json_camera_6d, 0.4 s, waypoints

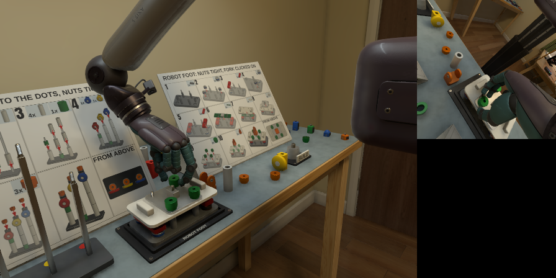R -72 77 576, 5 95 32, 93 7 -35, 29, tips 15 25 124, 24 69 125, 6 69 125, -10 40 66, -21 39 59. Base. Camera 329, -6 -95 -31
{"arm": {"position": [-0.072, 0.077, 0.576], "rotation": [0.352, -0.315, 0.881, 0.935, 0.065, -0.350], "gripper": 0.029, "thumb": [0.015, 0.025, 0.124], "index": [0.024, 0.069, 0.125], "middle": [0.006, 0.069, 0.125], "ring": [-0.010, 0.040, 0.066], "little": [-0.021, 0.039, 0.059]}, "base": [0.000, 0.000, 0.000]}

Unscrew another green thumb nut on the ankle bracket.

{"arm": {"position": [-0.072, 0.078, 0.577], "rotation": [0.356, -0.312, 0.881, 0.933, 0.067, -0.353], "gripper": 0.020, "thumb": [0.015, 0.030, 0.124], "index": [0.024, 0.066, 0.125], "middle": [0.006, 0.064, 0.125], "ring": [-0.010, 0.040, 0.066], "little": [-0.021, 0.039, 0.059]}, "base": [0.000, 0.000, 0.000]}
